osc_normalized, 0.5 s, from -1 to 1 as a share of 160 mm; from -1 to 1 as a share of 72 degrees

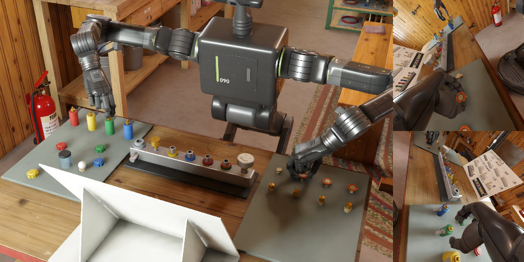R 435 -328 99, 0 1 -100, 65 76 1, 43, tips 15 18 124, 24 75 125, 6 75 125, -10 40 66, -22 39 59. L 424 317 27, 0 0 -100, -24 97 0, 20, tips 15 -28 124, 24 -63 125, 6 -63 125, -10 -41 58, -21 -40 53. Base. Camera 1540 442 896, -77 -32 -56, -38 92 0

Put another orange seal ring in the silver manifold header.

[-0.001, 0.002, 0.001, 0.000, 0.000, 0.000, 0.11, 0.000, 0.000, 0.000, 0.000, 0.000, 0.000, 0.000, 0.000, 0.000, 0.000, 0.000, 0.000, 0.000, 0.000, 0.000, 0.080, -0.245, 0.426, 0.002, 0.002, 0.039, 0.90, 0.000, 0.000, 0.000, 0.000, 0.000, 0.000, 0.000, 0.000, 0.000, -0.005, -0.009, -0.012, -0.002, -0.005, -0.011, 0.000, 0.000, 0.000]
